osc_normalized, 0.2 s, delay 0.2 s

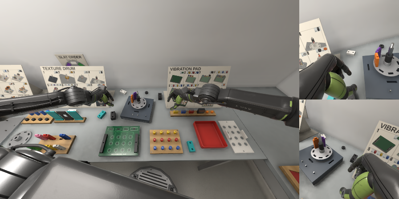R 479 -6 164, -17 38 -91, 91 42 0, 28, tips 15 17 124, 15 77 125, 6 43 74, -10 40 66, -21 39 59. L 418 338 151, 17 -33 -93, -90 -44 -1, 14, tips 15 -26 124, 15 -67 126, 6 -43 74, -10 -40 66, -22 -39 59. Base. Camera 97 22 615, 64 16 -75, 25 -97 0

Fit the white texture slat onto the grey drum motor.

[0.002, -0.001, -0.001, 0.000, 0.000, 0.000, 0.42, 0.000, 0.000, 0.000, 0.000, 0.000, 0.000, 0.000, 0.000, 0.000, 0.000, 0.000, 0.000, 0.000, 0.000, 0.000, -0.172, 0.122, 0.007, 0.001, 0.000, -0.179, 0.72, 0.000, 0.000, 0.000, 0.000, 0.000, 0.000, 0.000, 0.000, 0.000, 0.000, 0.000, 0.000, 0.000, 0.000, 0.000, 0.000, 0.000, 0.000]
